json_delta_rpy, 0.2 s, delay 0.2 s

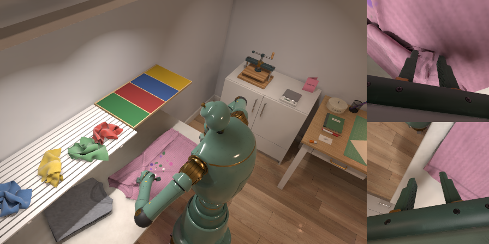R 236 -251 844, 0 0 -100, 69 72 0, 42. L 395 263 809, 41 -14 -90, -51 78 -36, 35. Base. Camera -282 897 2302, 38 -60 -70, -80 -60 8

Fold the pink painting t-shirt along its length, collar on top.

{"left": {"rotation": {"roll": 0.0, "pitch": 0.0, "yaw": 0.2}, "grip": 0.24}}
